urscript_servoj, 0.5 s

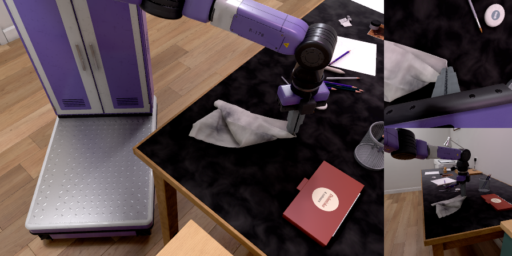R joints 75 -70 -99 43 -68 -78 57, 377 688 776, 0 7 -100, -8 99 7, 2. Torso joints 408. Camera 920 382 1436, -64 4 -77, 5 100 1
servoj([1.3114, -1.2200, -1.7316, 0.7431, -1.1864, -1.3575, 1.0006])
rq_move(250)
set_torso([0.408])

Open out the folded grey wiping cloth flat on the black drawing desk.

servoj([1.3031, -1.2146, -1.7298, 0.7618, -1.1667, -1.3174, 0.9699])
rq_move(254)
